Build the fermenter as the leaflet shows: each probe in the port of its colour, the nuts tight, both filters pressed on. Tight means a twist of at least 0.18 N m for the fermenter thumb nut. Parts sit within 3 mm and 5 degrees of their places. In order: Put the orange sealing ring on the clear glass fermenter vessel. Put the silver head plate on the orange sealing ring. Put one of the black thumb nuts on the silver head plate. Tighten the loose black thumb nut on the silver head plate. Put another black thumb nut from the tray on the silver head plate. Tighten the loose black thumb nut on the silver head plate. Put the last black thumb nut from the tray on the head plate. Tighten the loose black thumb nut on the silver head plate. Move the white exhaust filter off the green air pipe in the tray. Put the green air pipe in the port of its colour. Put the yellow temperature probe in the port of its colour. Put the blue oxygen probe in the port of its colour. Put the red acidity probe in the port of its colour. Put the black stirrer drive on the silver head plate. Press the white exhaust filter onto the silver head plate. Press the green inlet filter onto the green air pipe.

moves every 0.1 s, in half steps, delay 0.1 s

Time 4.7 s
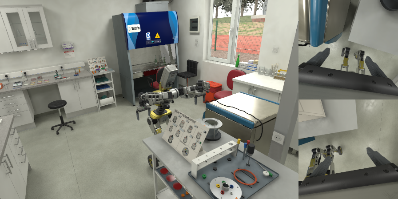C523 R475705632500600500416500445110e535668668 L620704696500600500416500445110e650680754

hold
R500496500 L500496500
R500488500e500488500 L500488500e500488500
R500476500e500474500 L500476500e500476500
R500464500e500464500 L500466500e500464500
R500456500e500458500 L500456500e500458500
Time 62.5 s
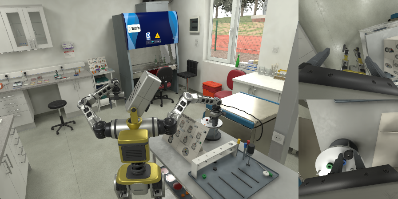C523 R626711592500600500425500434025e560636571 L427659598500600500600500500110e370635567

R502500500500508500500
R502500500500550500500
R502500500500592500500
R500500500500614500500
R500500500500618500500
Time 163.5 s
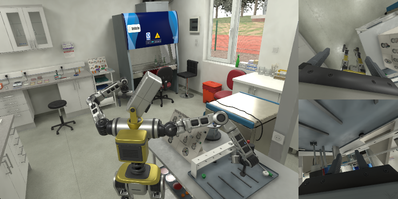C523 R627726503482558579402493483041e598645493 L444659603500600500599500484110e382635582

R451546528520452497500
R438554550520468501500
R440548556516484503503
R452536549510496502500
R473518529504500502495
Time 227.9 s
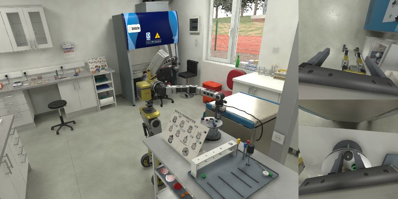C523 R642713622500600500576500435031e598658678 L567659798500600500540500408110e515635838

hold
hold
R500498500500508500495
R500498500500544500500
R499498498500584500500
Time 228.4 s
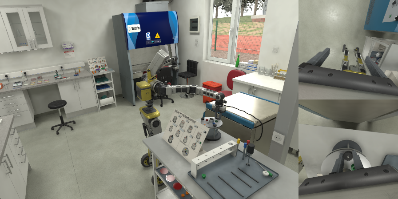C523 R642713622500600500567500425026e598658678 L567659798500600500540500408110e515635838

R499498498500604500500
R499498498500600500500
R500498500500564500500
R502498499500524500490
hold
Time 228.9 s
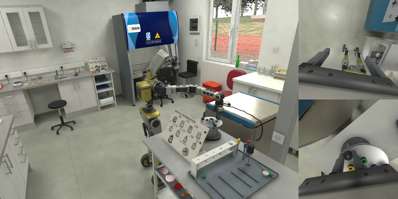C523 R642713622500600501507501400025e598657678 L567659798500600500540500408110e515635838

hold
R502500499499500498500
R502500499499504498500
R502500499500520500500
R500500500498538501500
R499498498500546500490
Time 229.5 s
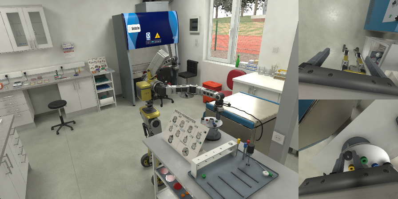C523 R642713622500600500497500400024e598657678 L567659798500600500540500408110e515635838

R500498500500546500500
R500498500500536500500
R500498500500524500500
R500498500500514500500
hold
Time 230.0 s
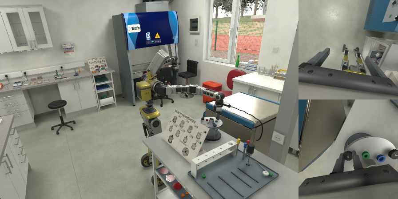C523 R642713621500600500467500405024e598657678 L567659798500600500540500408110e515635838

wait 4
R498498501
hold
hold
R498498501500512500500
R498498501500524500500
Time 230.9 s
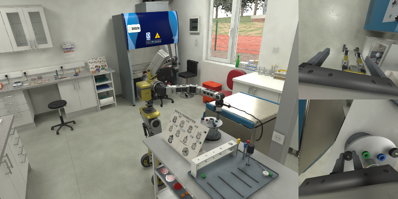C523 R642713621500600500464500407024e598657678 L567659798500600500540500408110e515635838

R498498501500526500500
R498498501500520500500
hold
R498498501500506500500
hold
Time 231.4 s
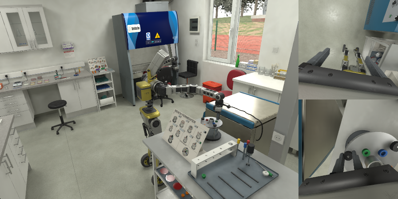C523 R642713621500600500453500412024e598657678 L567659798500600500540500408110e515635838

hold
R498498501500504500514
R498498501500504500508
R500498500500502500500
hold
hold
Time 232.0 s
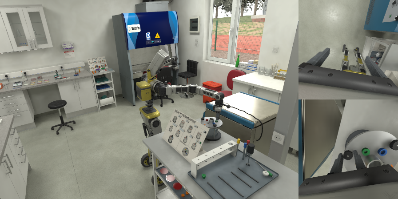C523 R642712622500600500452500412032e598657678 L567659798500600500540500408110e515635838

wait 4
R500502500
hold
hold
hold
R500472500
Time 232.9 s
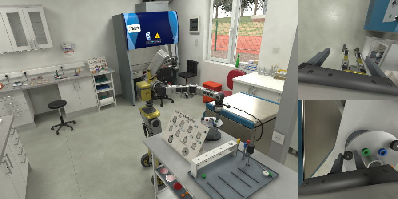C523 R642713621500600500451500413032e598657678 L567659798500600500540500408110e515635838

R499444498500500500505
R492422493500504500500
R484414483498508501505
R469410470497514503500
R456412456497518503505
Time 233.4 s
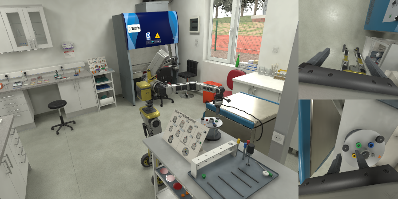C523 R639693618499600499447498415042e598647677 L567659798500600500540500408110e515635838

R451416450500520500500
R453422449502520499500
R461436458502518499500
R472450471501514497500e489462476
R485472485e491470489
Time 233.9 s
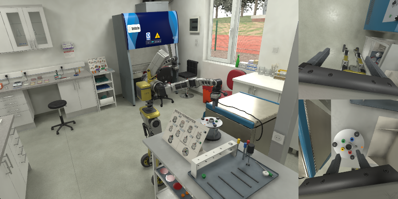C523 R628674607500600500433500425047e596636669 L567659798500600500540500408110e515635838

R496490495500502500505
hold
hold
R500502500500500500497
hold
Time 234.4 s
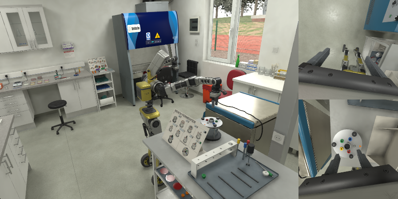C523 R627673606500600500433500426049e595634669 L567659798500600500540500408110e515635838

hold
R500500500
hold
B498500500
B491500500
B477500500
B462500500
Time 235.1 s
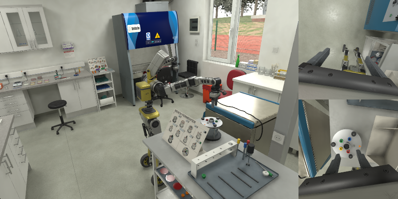C523 R624673605500600500433499426049e591634667 L564660797500600500540500408110e511635836

B450500499
B444500499
B444500500
B451500500
B463500500
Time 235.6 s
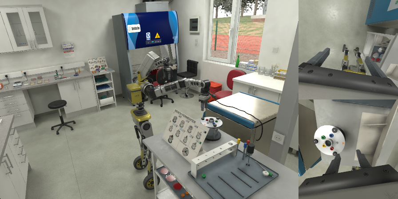C523 R598673593500600500433500426049e566634656 L537659785500600500540500408110e486635825

B478500500
B492500501
B497500504
B495500510
B489500518
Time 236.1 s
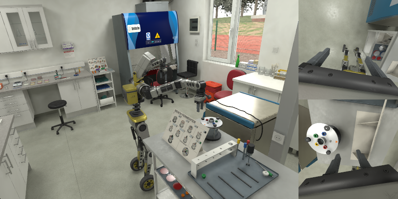C523 R594673592500600500434500425049e560634655 L531660784500600500541500409110e478635823

B484500524
R498498501 B480499530
R501500502 L498500501 B476499537
B472499543
B469499548
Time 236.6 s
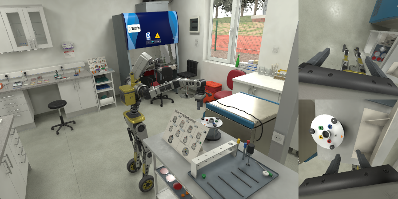C523 R596673605500600500443500418049e556634663 L511660787500600500552500414110e454635820

R498498501 B466498553
L500500500 B462498559
B459498564
R500498500 B457498568
B454497571
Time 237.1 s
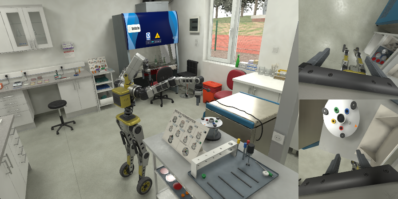C523 R597673628500600500463500407049e545634676 L473659787500600500569500428110e411635806

B452496575
B450496578
R498500500 B448496581
L498500500 B447496583
R500500500 B446496585
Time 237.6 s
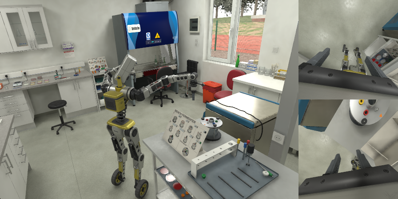C523 R590673658500600500491500400049e526634689 L426660774500600500587500451110e360635775

B445496586
B444496587
B444495587
B445495587
B445495586
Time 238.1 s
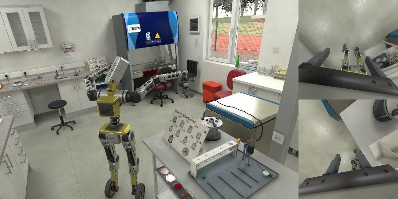C523 R573673687500600500523500403049e503634696 L380659745500600500598500481110e318635725

B446496585
B447496583
B449496581
B450496578
B452497575
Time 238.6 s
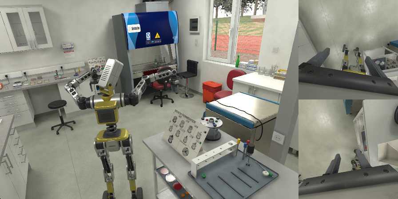C523 R549673709500600500551500414049e480634696 L348660706500600500599500512110e295635668

B455497571
B458498567
L502500503 B460498563
B463498558
R502500499 B466498553
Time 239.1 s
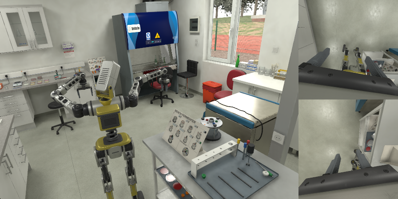C523 R526673720500600500570500429049e462634690 L331659668500600500594500535110e289635619

B470499547
B473499542
R500500500 B477499536
B481499530
R502502499 L501500502 B486500523
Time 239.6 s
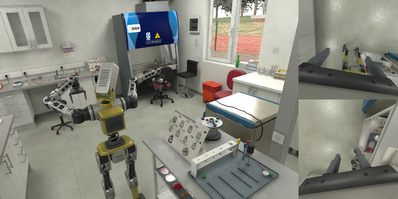C523 R511673723500600500580500440049e452634685 L326659644500600500587500549110e292635589

B490500516
R502500499 L501500504 B493500510
hold
B496500501
B492500500
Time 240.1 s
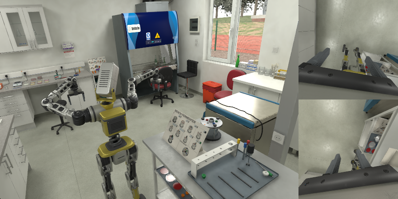C523 R508673723500600500582500443049e450634683 L326659639500600500586500552110e293635582

R500500500 B485500500
B478500500
B471500500
B466500500
L499500498 B461500500
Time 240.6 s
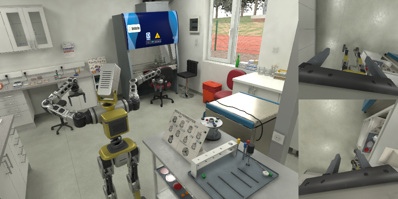C523 R515673713500600500582500443049e457634673 L332659628500600500586500552110e300635572

B456500500
B451500500
B446500500
B442500501
B438500501
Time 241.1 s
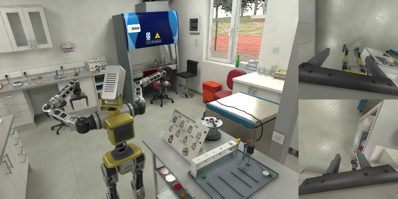C523 R528673690500600500582500443049e470634650 L346659605500600500586500552110e313635548

B435500500
B432500500
B429500500
B427500500
B426500500
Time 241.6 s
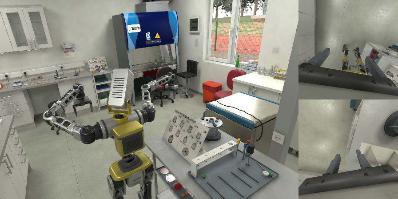C523 R547673659500600500582500443049e489634619 L365659573500600500586500552110e332635517

B425500501
B425500501
B425500500
B426500500
B427500500
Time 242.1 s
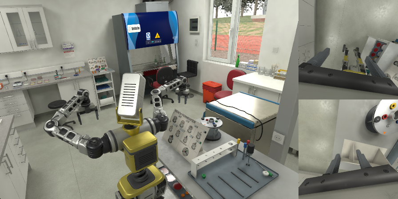C523 R568673625500600500582500443049e510634585 L386659539500600500585500552110e353635483

B428500501
B430500500
B433500500
B437500500
B440500501
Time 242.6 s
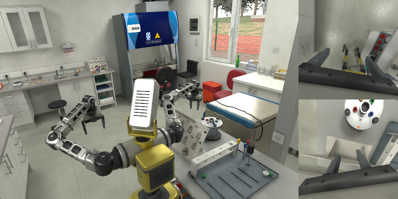C523 R587673593500600500582500443049e529634553 L405659508500600500585500552110e372635451

B444500501
B448500500
B453500500
B458500500
B464500500
